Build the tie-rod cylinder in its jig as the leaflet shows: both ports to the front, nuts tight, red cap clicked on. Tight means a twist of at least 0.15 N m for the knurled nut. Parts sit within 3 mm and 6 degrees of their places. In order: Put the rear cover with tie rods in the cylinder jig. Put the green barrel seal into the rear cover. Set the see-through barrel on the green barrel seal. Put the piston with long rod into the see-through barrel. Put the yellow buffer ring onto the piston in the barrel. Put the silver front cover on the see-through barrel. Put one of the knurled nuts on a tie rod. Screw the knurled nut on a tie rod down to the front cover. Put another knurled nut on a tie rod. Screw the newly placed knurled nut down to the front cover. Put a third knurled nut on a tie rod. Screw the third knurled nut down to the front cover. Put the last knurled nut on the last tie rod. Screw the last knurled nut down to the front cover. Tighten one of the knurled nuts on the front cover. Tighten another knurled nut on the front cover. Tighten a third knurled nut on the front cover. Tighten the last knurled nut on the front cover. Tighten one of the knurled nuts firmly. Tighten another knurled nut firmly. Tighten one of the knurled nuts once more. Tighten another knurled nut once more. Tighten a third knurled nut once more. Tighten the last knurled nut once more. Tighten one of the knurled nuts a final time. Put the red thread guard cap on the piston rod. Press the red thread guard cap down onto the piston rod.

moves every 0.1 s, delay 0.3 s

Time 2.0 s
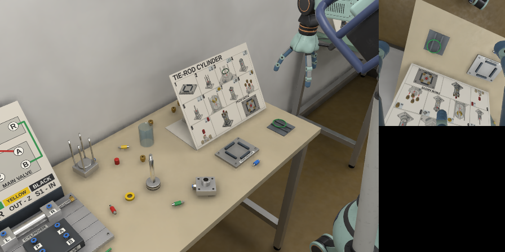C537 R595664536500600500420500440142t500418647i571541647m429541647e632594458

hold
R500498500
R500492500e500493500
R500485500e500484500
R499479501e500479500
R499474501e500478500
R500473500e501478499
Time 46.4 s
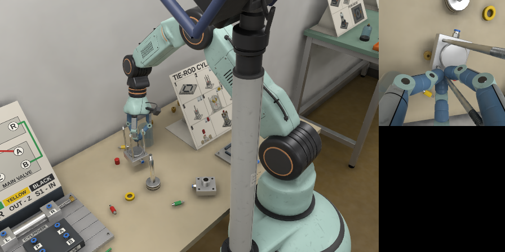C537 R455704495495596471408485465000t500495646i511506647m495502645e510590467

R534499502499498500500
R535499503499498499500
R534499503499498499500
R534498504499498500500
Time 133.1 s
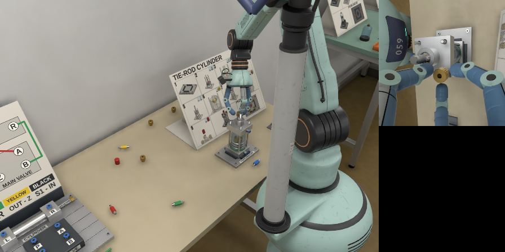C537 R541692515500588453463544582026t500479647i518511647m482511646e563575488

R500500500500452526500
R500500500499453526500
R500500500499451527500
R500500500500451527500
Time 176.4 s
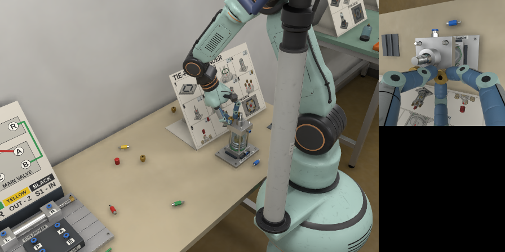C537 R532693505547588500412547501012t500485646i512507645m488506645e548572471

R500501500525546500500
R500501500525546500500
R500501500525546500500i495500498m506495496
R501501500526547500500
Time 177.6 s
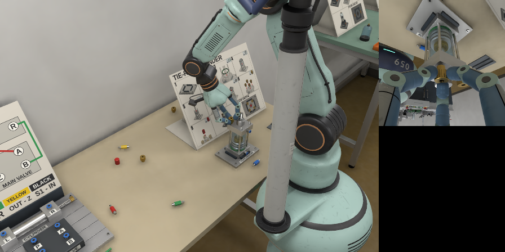C537 R532693505548588500565464567015t500485646i512509646m486509647e548572471

R500501500524544500500t500502500i495497498m503495498
R500500500515527500500t500501500i498499499m501498499
R499498501504506500500t500499500i500501499m499501500
R499498501490481500500t500497500i502502499m497502500
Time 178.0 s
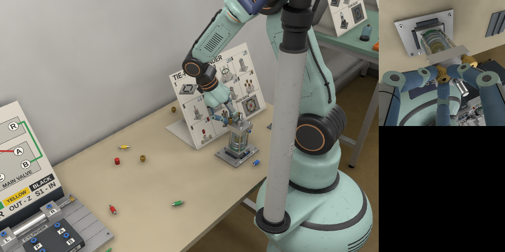C537 R532693505548588500588452494016t500485646i515508647m486510647e548572471

R499499500479462500500t500496500m497502500
R500500500475454500500i502501500m498502500
R500500500474452500500i502501500m498501500
R500500500474452500500t500499500m498500500
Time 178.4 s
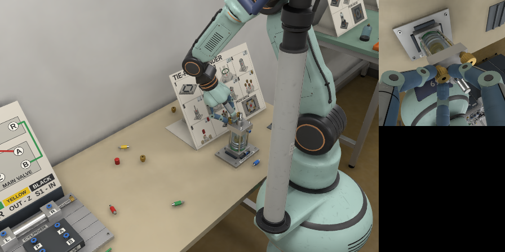C537 R532692505547588500587453518022t500482646i517510646m484511647e548572471

R500500500474452500500t500499500m499499499
R500500500474451499500t500498501m499499500
R500500501474452499500
R500500501474452500500
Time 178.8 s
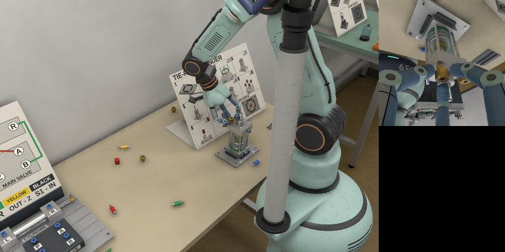C537 R532692505547588500547475585025t500480646i518511646m482511646e548572471

R500500500473452500500
R500500500474452500500
R500500500474452500500
R500500500474453500500
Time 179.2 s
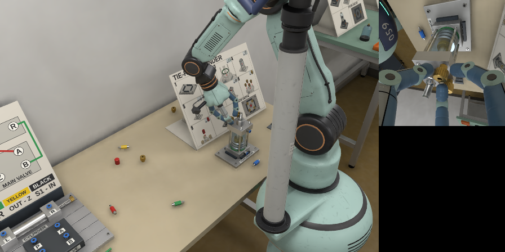C537 R532692505548588500477512596027t500478647i518511646m481511647e548572471

R500500500474452500500
R500500500474451500500
R500500500474451499500
R500501500474452499500
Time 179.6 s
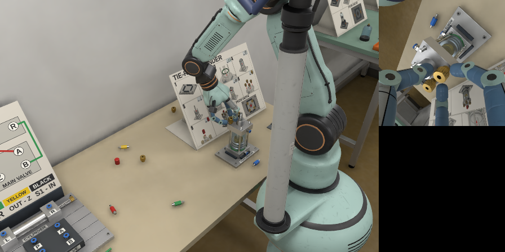C537 R532692505547588500418544536027t500478647i518511646m481511647e548572471

R500501500474452500500
R500500500474452500500
R500499500474452500500
R500500500474451499500
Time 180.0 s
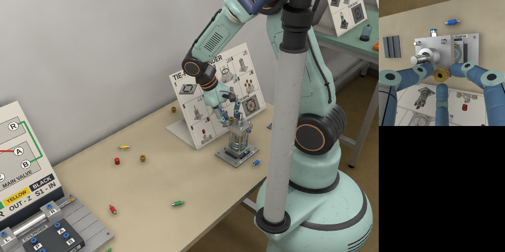C537 R532692505547588500417545465027t500478647i518511646m481511647e548572471

R500500500474452499500
R500500500473451500500
R500500500473451500500
R500500500474452500500
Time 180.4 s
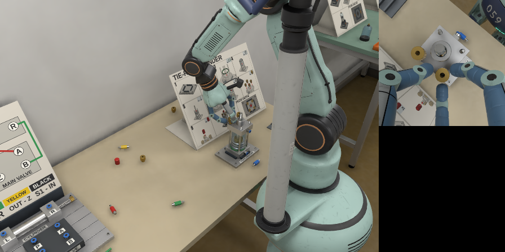C537 R532692505548588500466519408027t500478647i518511646m481511647e548572471

R500500500474452500500
R500500500474451500500
R500500500476455500500t500506500i496498501m505497500
R501502500484471500500
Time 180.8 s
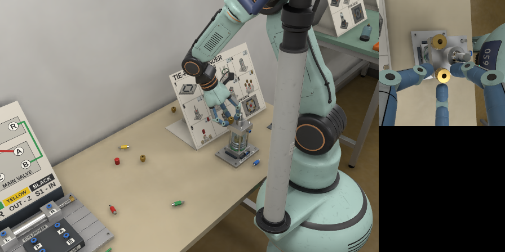C537 R532692505548588500537480409027t500478647i518511646m481511647e548572471

R502503500t500506500i496497500m505497500
Rt500502499i497498498m503498498
Rt500503498i495497497m504497497
R500501500500500500500m504497497
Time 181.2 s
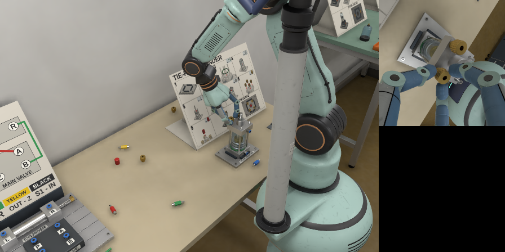C537 R532693505548588500570462440019t500484647i516509647m485509647e548572471

hold
R500500500502503500500
R500500500511520500500
R500500500521538500500
R500500500525547500500
R500500500526548500500t500503498i492501497m504496498
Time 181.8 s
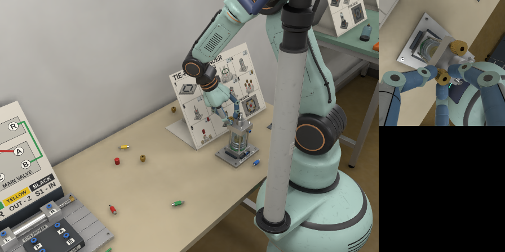C537 R532693505548588500567464435017t500484646i516509647m486509646e548572471

R501501499526548500500t500502499i491503497m504495498
R500501499526548501500
R500501500527550501500t500503499
R500501501526548500500m503496499
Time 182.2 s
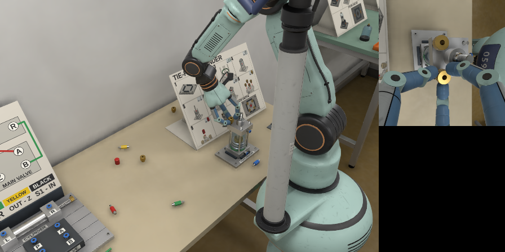C537 R532693506548588500508496400016t500485645i517506646m486509646e548572471

R500500501526549499500t500505498i494499498m502496499
R501500500526548500500i496497498m501496499
R501500500527548500500
R500500499526548500500
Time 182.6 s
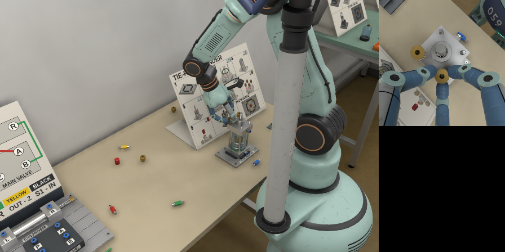C537 R532693505548588500434536434016t500483647i513510646m488508645e548572471

R500501499526548500500
R500501500527549500500i498497499m504499498
R500501500526548500500
R500501500526548500500
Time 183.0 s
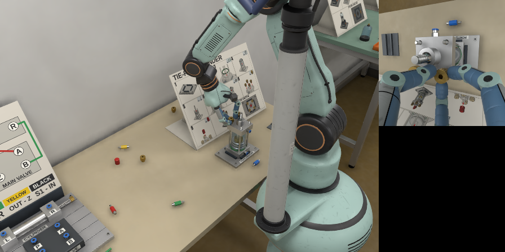C537 R532693505547588500412547501015t500483647i513509645m487507645e548572471

R500501500526549500500i497500500m504496498
R500501500527549501500
R500501501527548500500i497502500m504493497
R500500501526548500500
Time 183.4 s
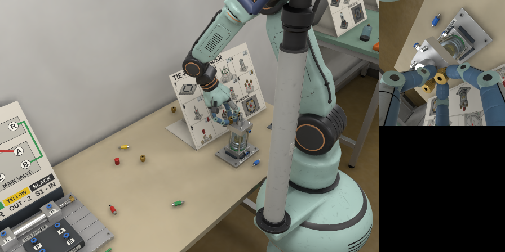C537 R532693505548588500441532574016t500483647i514506645m487509646e548572471

R500500500527549500500
R500500500527549500500
R500501500526548500500
R500501500527549501500
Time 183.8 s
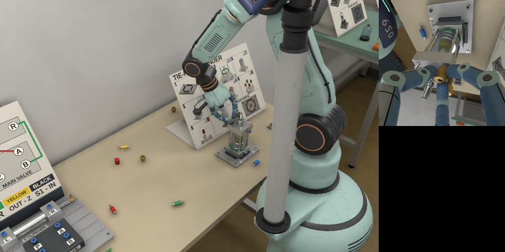C537 R532693505548588500508496600017t500484646i514508646m485509646e548572471

R500502500527548501500
R500502501526548500500
R500502501526549500500
R500501501525546500500t500502499m504495497
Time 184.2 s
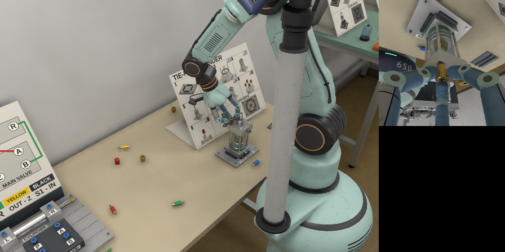C537 R532693505548588500570462560016t500485645i513509646m486509646e548572471

R500500501516529500500t500501500i499499499m502498499
R499498501504506500500t500498500i500500499m500502500
R499498500490481500500t500496500i502501499m498503500
R500499500480462500500m498503500
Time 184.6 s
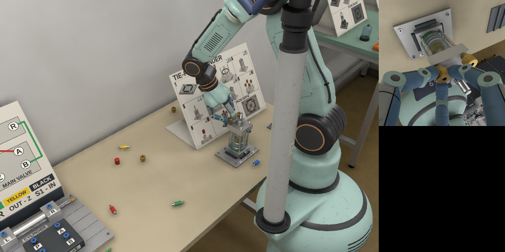C537 R532693505548588500587453486016t500486645i515510647m485507646e548572471

R500500500475453500500
R500500500474452499500t500498501i501501501
R500500500473451499500t500498501i501500501m499500500
R500501500474452500500t500497501
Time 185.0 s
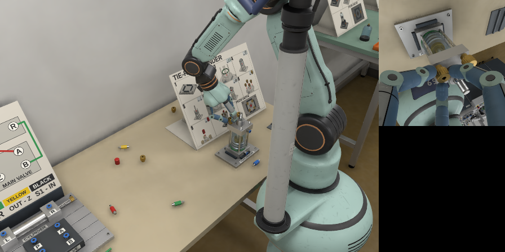C537 R532692505547588500585454527022t500482645i517511646m483510646e548572471

R500501500474452500500
R500500500473451500500i501500500m499500501
R500500500473451500500
R500500500474452500500
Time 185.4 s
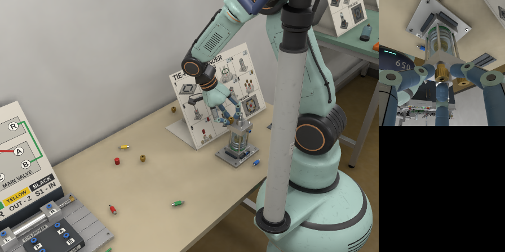C537 R532692505548588501532482593025t500479646i518511647m482510646e548572471

R500500500474452500500
R500500500473451500500
R500500500473451499500
R500500500474452499500
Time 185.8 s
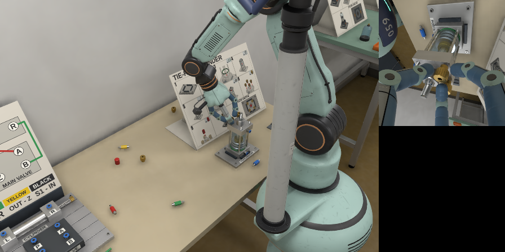C537 R532692505548588500469516594027t500479646i519511647m481511647e548572471

R500500500474451500500
R500500500474451500500
R500500500474452500500
R500500500473452500500
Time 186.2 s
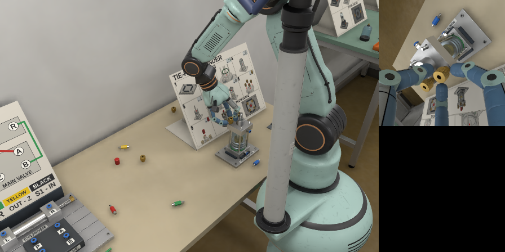C537 R532692505548588500418544537027t500479646i519511647m481511647e548572471

R500500500474452499500
R500500500474451499500
R500500500474452500500
R500500500473451500500
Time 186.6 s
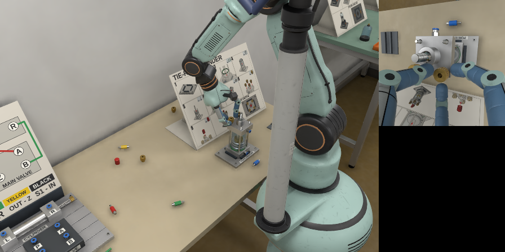C537 R532692505547588500421543457027t500479646i519511647m481511647e548572471

R500500500473451500500
R500500500474452500500
R500500500474451500500
R500500500474452500500
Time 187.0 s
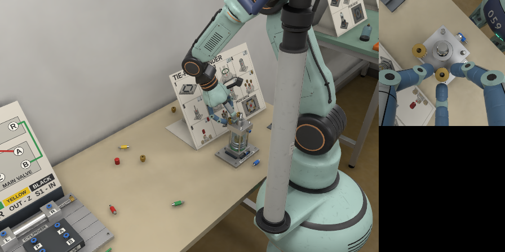C537 R532692505548588500474514404027t500479646i519511647m481511647e548572471

R500500500474452500500
R500501500476455500500t500504501i496497500m505497500
R501502500485472500500t500504500
R502503500494489500500t500505500i496497500m505497500
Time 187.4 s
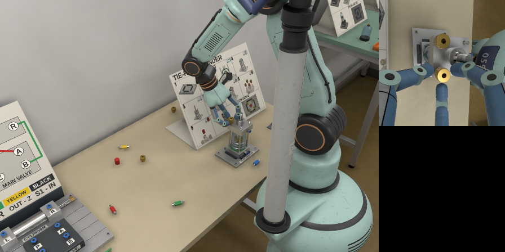C537 R531692505548588500545476414027t500479646i518511647m481511647e548572471

Rt500502499i498499499m503499499
R500501500t500504498i494496496m506497496
Rt500503498i494497497
Rm504497497
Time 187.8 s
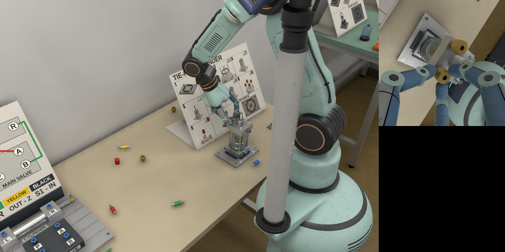C537 R532693505548588500571462440018t500483647i516509647m486508647e548572471

R500500500502504500500
R500500500511520500500m504497498
R499500500521538500500
R499500500525547500500
R500500500526548500500i493500497m504496498
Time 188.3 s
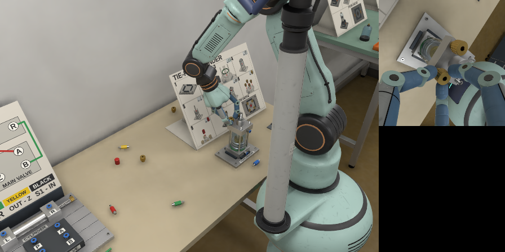C537 R532693505548588500566464435017t500484646i516509646m486508646e548572471

R501501500527549500500i491503497
R500501500527549501500
R500501500527549501500
R500501500526548500500t500503499m502496499
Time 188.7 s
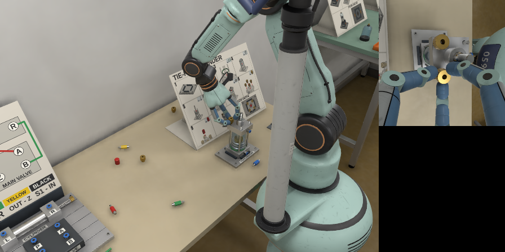C537 R532693505548588500507496400016t500485645i517506646m487508646e548572471

R501500500526549500500m501496499
R501500500526549500500t500505498i497497498
R501500500526548500500
R501500500526548500500i499496499
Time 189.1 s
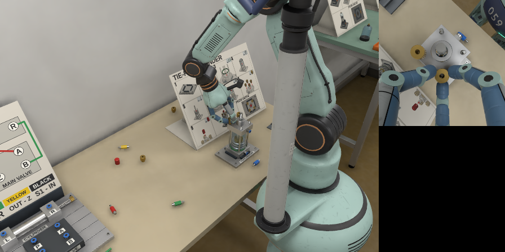C537 R532693505548588500433536435016t500482647i513510645m488508645e548572471

R500500500527549500500
R500501500526549500500
R500501499526549500500
R500501500527548500500
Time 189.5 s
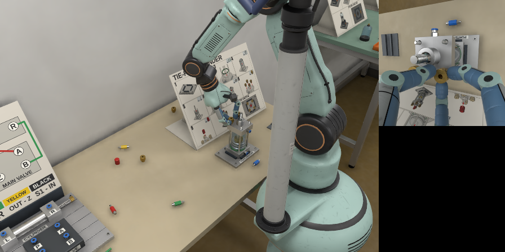C537 R532693505548588500412548501016t500482646i513509645m487507645e548572471

R500501500526548500500i498500500
R500501500526548501500
R500501501527548501500
R500500500526548500500m504495498
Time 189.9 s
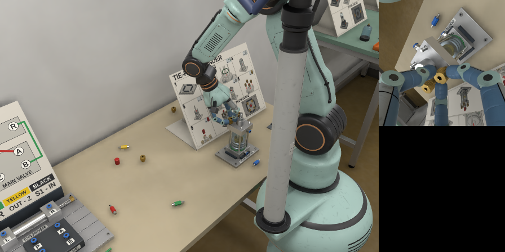C537 R532693505548588500441532574016t500483646i514507645m486507646e548572471

R500500500526549500500
R500501500527549500500
R500501500527548500500m506495497
R500501500527549500500i497500499m504494497
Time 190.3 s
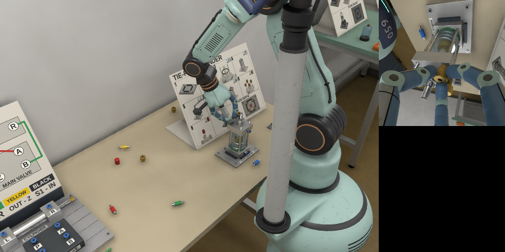C537 R532693505548588500517491598016t500484646i514507645m485508647e548572471

R500501500526549501500
R500501500526548501500
R500501500527549500500
R500501501525545500500t500502499i498500499m503496498
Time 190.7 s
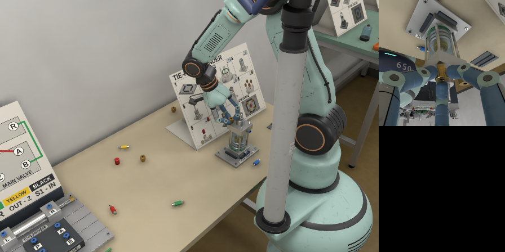C537 R532693505548588500570462561016t500485645i514508646m486509647e548572471

R500500501516528500500t500501500i498500500m502500500
R500498501504507500500t500498500i500500499m500503500
R500498501490481500500t500496500i501501499m497504500
R500499500479462500500
